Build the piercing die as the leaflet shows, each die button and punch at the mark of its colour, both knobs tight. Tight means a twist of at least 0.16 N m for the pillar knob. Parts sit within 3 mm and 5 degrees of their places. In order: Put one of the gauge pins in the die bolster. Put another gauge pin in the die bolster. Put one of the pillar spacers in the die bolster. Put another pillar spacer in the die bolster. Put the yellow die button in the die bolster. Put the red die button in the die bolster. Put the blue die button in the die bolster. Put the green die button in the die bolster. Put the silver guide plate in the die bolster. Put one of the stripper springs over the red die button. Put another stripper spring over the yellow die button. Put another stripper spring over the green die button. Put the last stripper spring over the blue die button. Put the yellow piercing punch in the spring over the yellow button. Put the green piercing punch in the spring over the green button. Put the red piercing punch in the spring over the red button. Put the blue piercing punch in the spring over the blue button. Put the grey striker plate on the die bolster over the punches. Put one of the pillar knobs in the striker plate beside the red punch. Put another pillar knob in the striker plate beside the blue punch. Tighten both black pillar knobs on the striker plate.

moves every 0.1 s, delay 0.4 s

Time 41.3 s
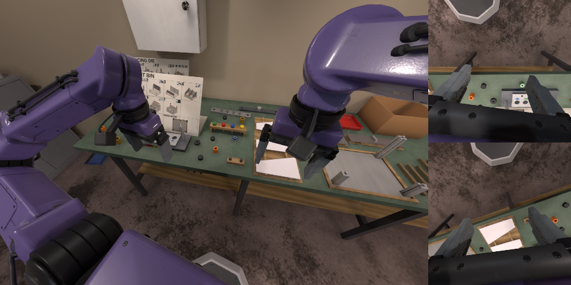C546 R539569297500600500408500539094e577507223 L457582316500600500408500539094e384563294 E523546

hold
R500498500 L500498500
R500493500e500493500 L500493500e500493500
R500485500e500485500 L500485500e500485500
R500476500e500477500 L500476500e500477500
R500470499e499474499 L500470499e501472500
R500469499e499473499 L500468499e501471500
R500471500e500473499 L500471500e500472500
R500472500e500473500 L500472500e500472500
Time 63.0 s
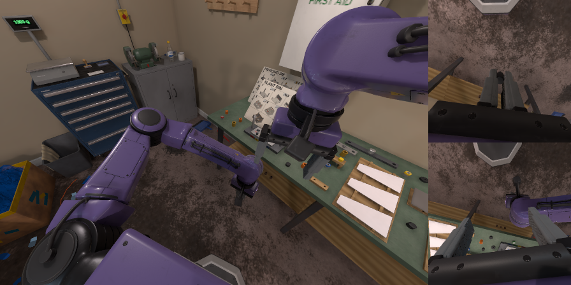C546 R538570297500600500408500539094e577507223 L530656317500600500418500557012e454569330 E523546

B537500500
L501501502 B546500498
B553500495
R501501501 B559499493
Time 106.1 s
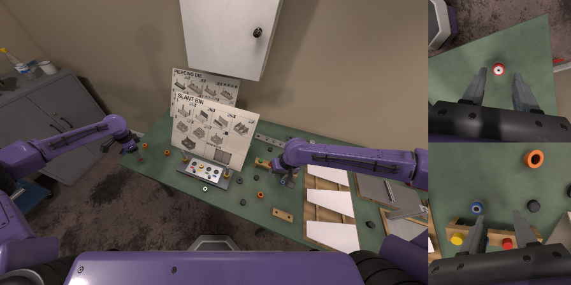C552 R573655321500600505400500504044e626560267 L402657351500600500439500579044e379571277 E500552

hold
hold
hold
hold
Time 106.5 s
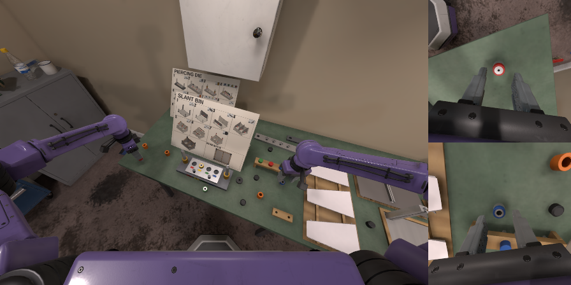C552 R581657318499600500400499504044e629563261 L402657351500600500439500579044e379571277 E500552

L500504500
L501509500
L501516499
L501520499
L501519499
L501514500
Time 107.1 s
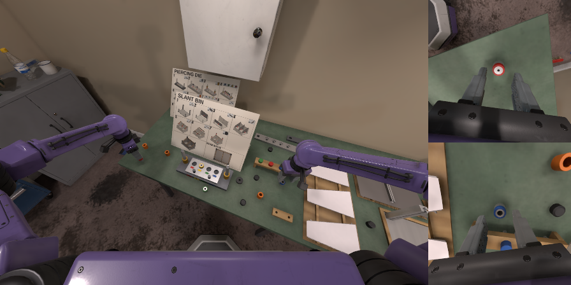C552 R581657318500600500400500504044e629563261 L402657351500600500439500579044e379571277 E500552

L500508500
hold
hold
hold
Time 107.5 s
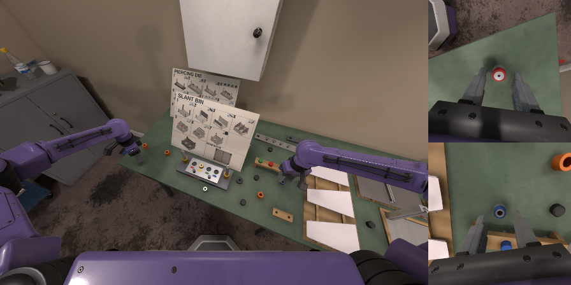C552 R581657318500600500400500504044e629563261 L403663350500600500439500579044e380573279 E500552

L500500500500500500460
L500500500500500500460
L500500500500500500471
hold
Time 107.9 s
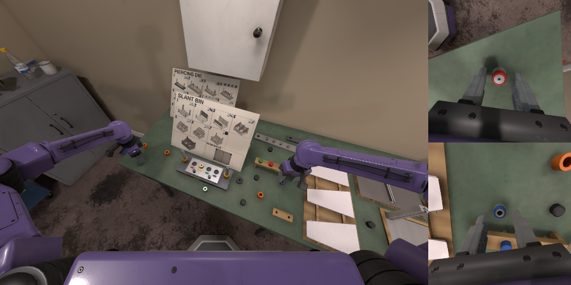C552 R581657318500600500400500504044e629563261 L403665351500600500439500579044e380573279 E500552

L500497500
L500493500
L500486500
L500479499e495494492
L500476499e495496493
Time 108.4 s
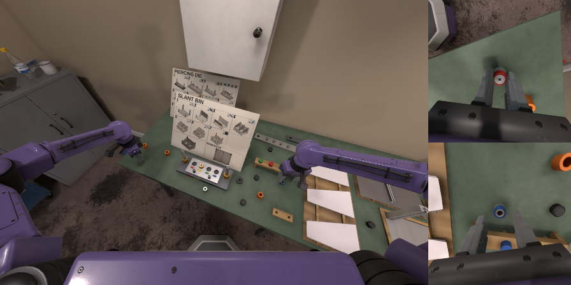C552 R581657318500600500400500504044e629563261 L403665351500600500439500579022e380573279 E500552

L501479499
L500486500
hold
hold
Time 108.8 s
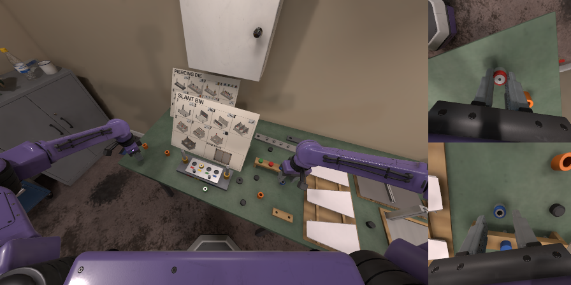C552 R581657318500600500400500504044e629563261 L402662350500600500439500579022e380572278 E500552

L500499500
hold
hold
L507498498500502500500
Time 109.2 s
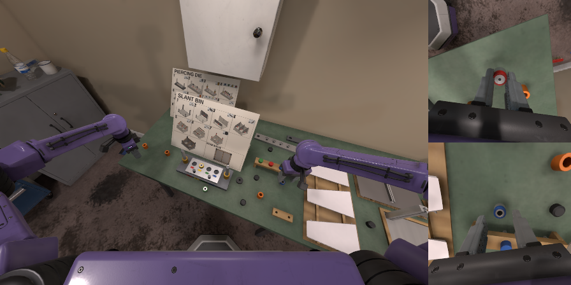C552 R581657318500600500400500504044e629563261 L403656350500600500439500579022e379571276 E500552

L517496495500503500500
L533494488500506501500
L546492480500509501500
L555490472500511500500
L558490466500512500500e500494499
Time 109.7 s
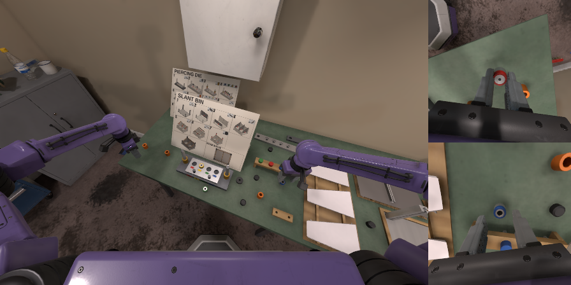C552 R581657318500600500400500504044e629563261 L403656350500600500439500580022e379571276 E500552

L559489463499513500500e501495501
L559489463499513500500
L561488467499513500500
L563489472499513500500
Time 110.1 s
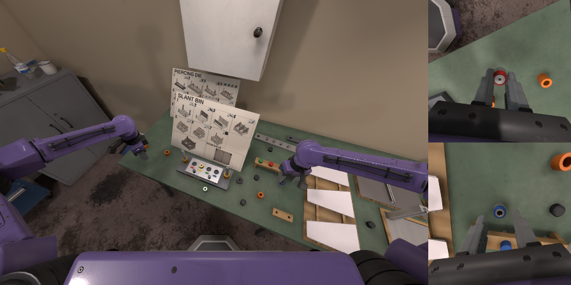C552 R581657318500600500400500504044e629563261 L416653345499600501447499585022e379568276 E500552

L565489483499513500500e527490530
L566489495500512499500e535490535
L564492509500512499500e542494538
L559497520500512499500e547498538
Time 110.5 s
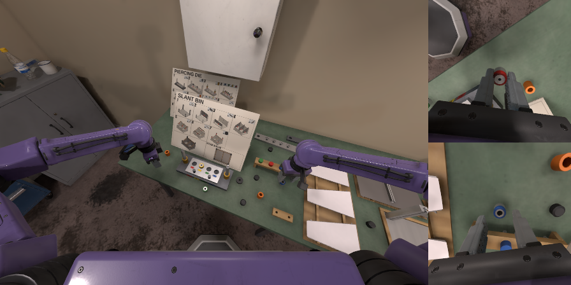C552 R581657318500600500400500504044e629563261 L437650333499600500460499592022e381566279 E500552

L550509527500511500500e545509534
L540521529500509499500
L527526524500506499500
L516523517501504499500
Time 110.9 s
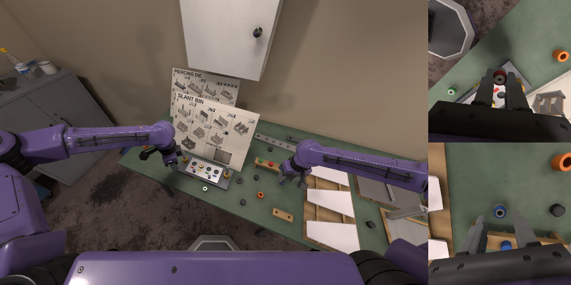C552 R581657318500600500400500504044e629563261 L458646330499600500474499597022e392562290 E500552

L507515509
L502507504
hold
hold
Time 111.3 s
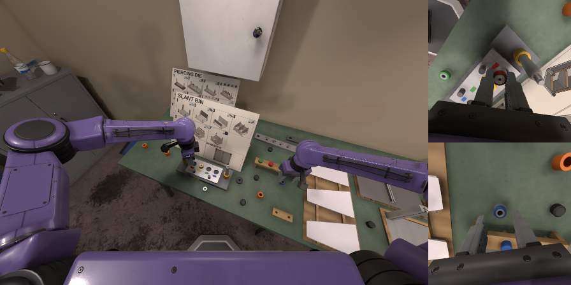C552 R581657318500600500400500504044e629563261 L473651338499600499486501599022e406566300 E500552

L500502500
L500504499499500499500
L500508499
L500509500
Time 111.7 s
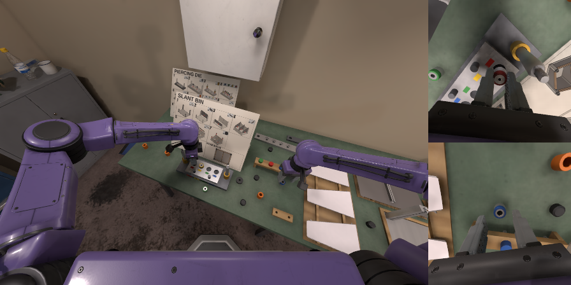C552 R581657318500600500400500504044e629563261 L475655341499600500487499599022e409569302 E500552

L500511500
L500510500
L500509500
L500507500
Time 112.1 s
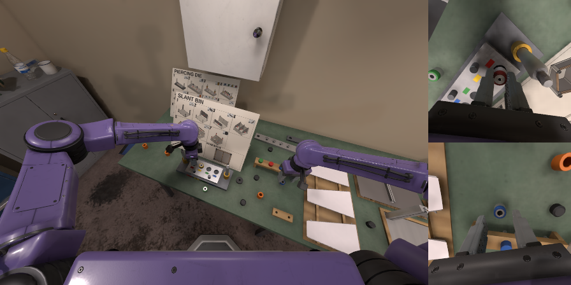C552 R581657318500600500400500504044e629563261 L475657340500600500487500599022e409569302 E500552

hold
hold
hold
L500502500500500500514
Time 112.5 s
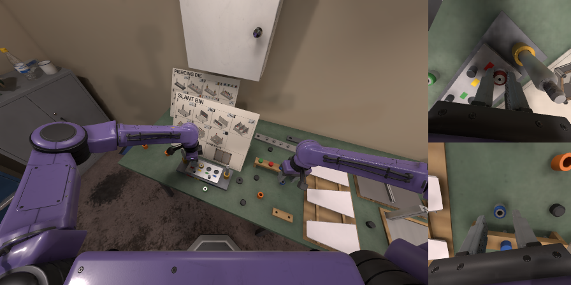C552 R581657318500600500400500504044e629563261 L475660341500600500487500599022e409571302 E500552

L500502500500500500509
hold
hold
hold
